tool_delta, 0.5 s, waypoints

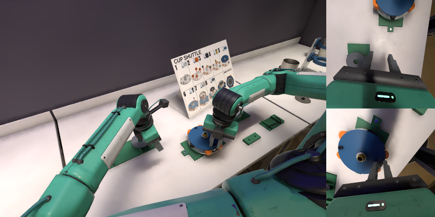R 203 549 447, 0 100 0, 91 0 -41, 17. L -21 523 432, 32 94 13, 39 0 -92, 44. Base. Camera 1471, 0 64 77, 100 0 0

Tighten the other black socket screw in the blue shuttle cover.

R500499500501500366500 L500499499 B500500500
